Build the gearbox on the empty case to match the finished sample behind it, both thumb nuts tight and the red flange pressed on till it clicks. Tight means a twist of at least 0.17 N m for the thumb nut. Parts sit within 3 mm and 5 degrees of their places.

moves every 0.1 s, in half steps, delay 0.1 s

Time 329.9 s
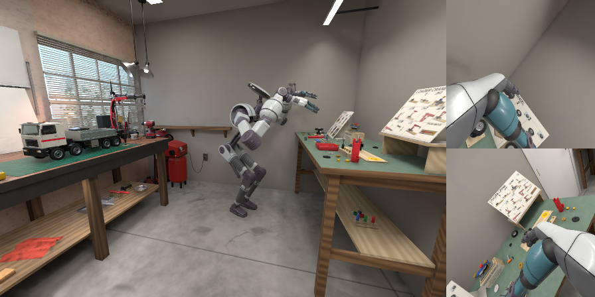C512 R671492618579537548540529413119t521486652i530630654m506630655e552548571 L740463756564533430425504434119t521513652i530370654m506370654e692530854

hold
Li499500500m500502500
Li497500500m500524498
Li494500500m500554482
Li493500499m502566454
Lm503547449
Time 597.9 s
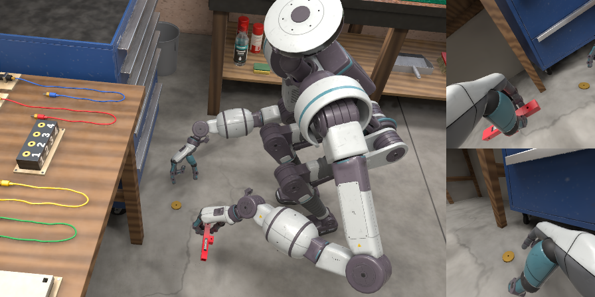C546 R476910588517580443405500470054t521508653i521610655m508554593e599842645 L504866489483599501598517496016t521460653i530424654m506423654e627798413

R465532441475504492500t500502498i500493495e444514475
R469532445478502492500t500505493i500495496e444512481
R476532460483502495500i500496493e455508482
R484534477490502498500t500503494i501496492e467506485
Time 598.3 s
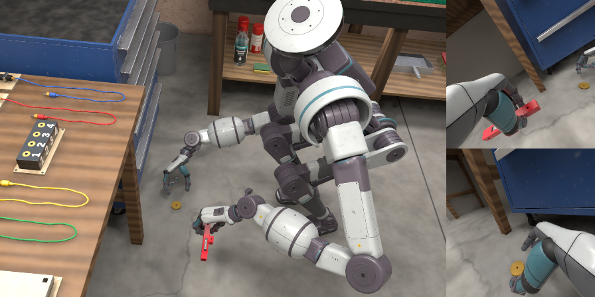C546 R469916575521568430404500472043t522514651i521601651m508554593e587845639 L504866489483599501598517496016t521460653i530424654m506423654e627798413

R494534489t501502494i502496492e477500500
R498534494t502505490i502496492e478498515
R500534500t501506497i501496500m500500499e483498511
R500532500t501513497i501488498m500500496e488502497
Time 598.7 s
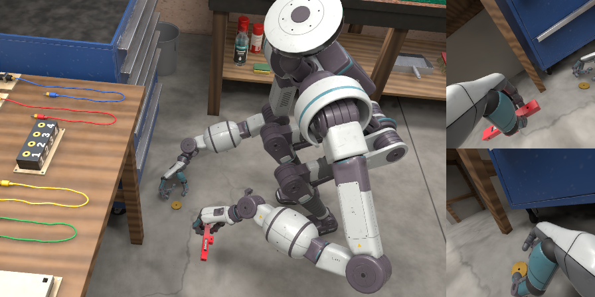C546 R467924571521564427404500472033t523521639i524595640m508554593e580845640 L504866489483599501598517496016t521460653i530424654m506423654e627798413

R498520501t500501499i500499499m500501500
Rt500505498i500495497m500500499
R501500502500500500500t500508497i501492496m500500496
Rt500496498i500504498m500500502
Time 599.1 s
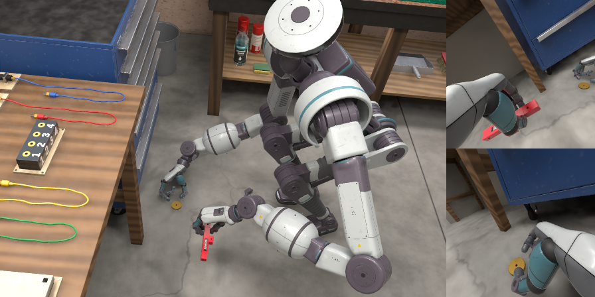C546 R466927571521564426404500473025t523527638i524590639m508555591e579845639 L504866489483599501598517496016t521460653i530424654m506423654e627798413

Rt501497498i500503498m500500502
Rt501494497i500506498m500500504 Lt503474490i499516494m500512494
R502502499t500495501i499505501
R503504495
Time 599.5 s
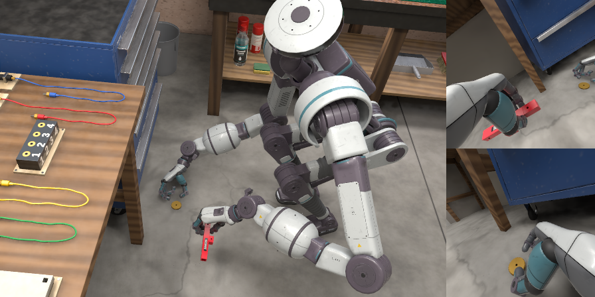C546 R467927572521564426404500473025t524526635i525590636m508554592e579845639 L504866489483599501598517496016t522460653i530424654m506423654e627798413

R507508489t500500499i500500499
R507508487t500498501i500501501
R507508487t499498502i499502502
R506508488i499502503
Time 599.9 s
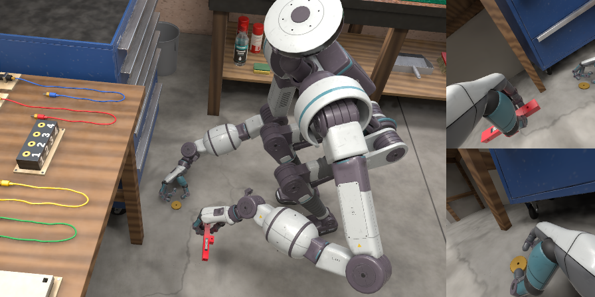C546 R468929570521564426404500473030t524524635i524593637m508554593e579845638 L504866489483599501598517496016t522460652i529424654m505424653e627798413

R504508489
R502506490e498500501
R501504492e496498508
R502502496e498498510
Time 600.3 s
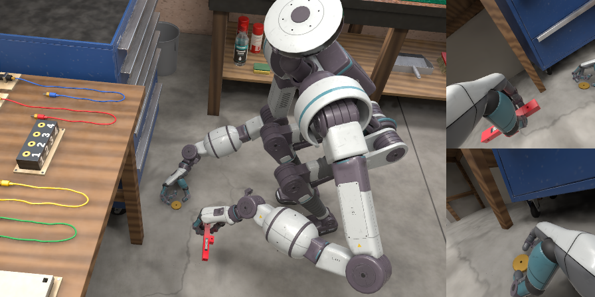C546 R469930567521564426404500473033t523521638i523595640m508554593e579846637 L504866489483599501598517496016t522460652i529424654m505424653e627798413

Re500498503
hold
hold
R502506493t501501498i501499498
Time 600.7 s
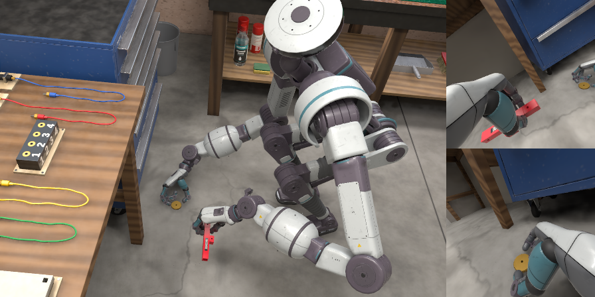C546 R469930567521564427404500473033t523521638i523595640m508554593e579845638 L504866489483599501598517496016t522460652i529424654m505424653e627798413

R504510489498502501500t501503499i501498500m500500499
R504510492t500501497i500499498m500500499
R502508499t500502500i500498500 Lt501474491m501511495
Rt500505500i500495499m500500497
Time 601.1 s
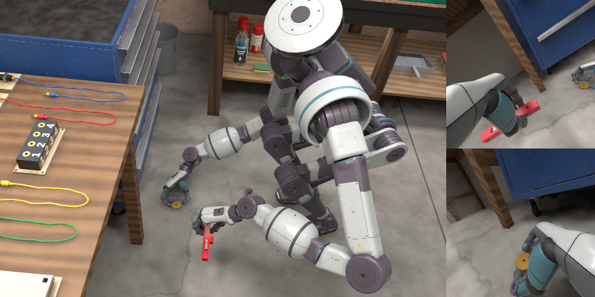C546 R469932565520564426404499473031t524523636i524593638m508554592e579846636 L504866489483599501598517496016t522460652i529424654m505424653e627798413

R500502500t500500499i500500499m500500501
hold
Rt500497499
hold
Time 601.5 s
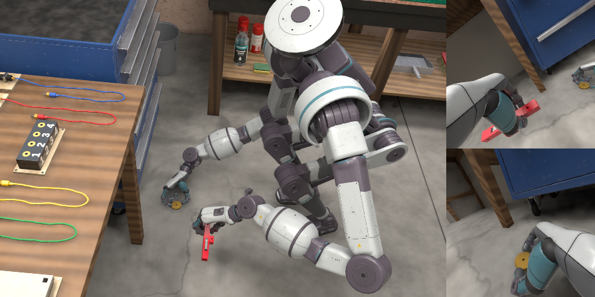C546 R469933565520564426404499473029t524524635i524592637m508554592e579846636 L504866489483599501598517496016t522460653i529424654m506424653e627798413

hold
hold
R501500502
hold
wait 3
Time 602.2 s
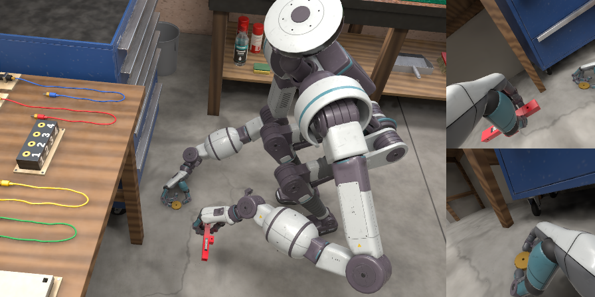C546 R470933566520564426404499473030t524523635i524593637m508554593e579846636 L504866489483599501598517496016t522460653i529424654m506424653e627798413

R499504498500498497500
R499506498
R498506501
R500508500
R500508500
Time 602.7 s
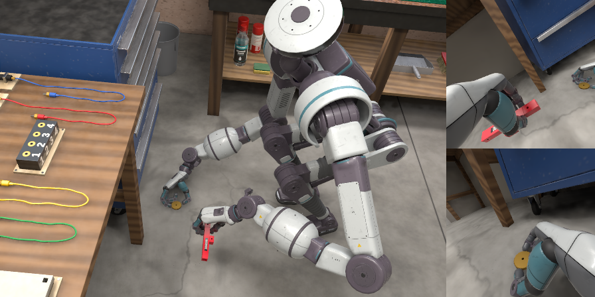C546 R469933566521564426404501473030t524523635i524593637m508554593e578846636 L504866489483599501598517496016t522460653i529424654m506424653e627798413

R502508499
R500500500
hold
hold
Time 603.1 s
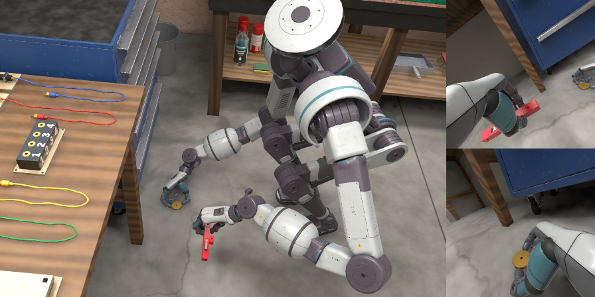C546 R469934566521564426404500473030t524523635i524593637m508554593e578846635 L504866489483599501598517496016t522460653i529424654m506424653e627798413

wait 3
R500500497501500502500i500501499
R502500496t500502498i500499498
Rt501505498i501495498
hold
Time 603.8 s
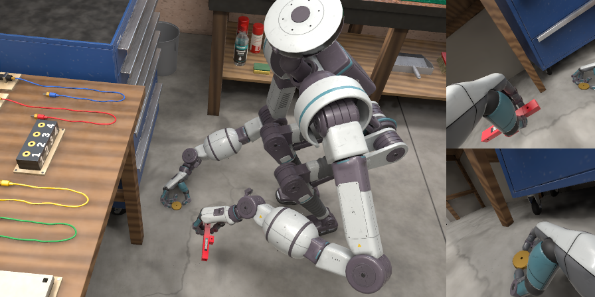C546 R469934565521565427404500473030t524523634i524593636m508554593e578846635 L504866489483599501598517496016t522460653i529424654m506424653e627798413

Rt500503500i500501500
Rt500499500i500499500
Rt500503499i500495499m500500498
Rt501508498i502490497m500499496
Rt501511497i502489496
